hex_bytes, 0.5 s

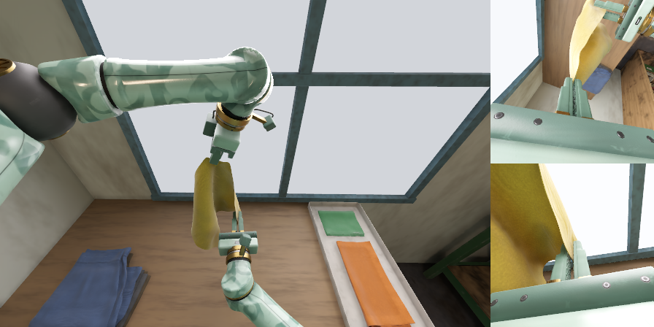R -26 515 372, -6 0 100, 100 0 6, 6. L -74 265 360, -37 91 20, -1 21 -98, 2. Base. Head 0 38. Camera 1610, 0 62 79, 100 0 0

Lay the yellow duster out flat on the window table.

7FC8008017A88027FCEDA800800800800800800FD2800800800800800
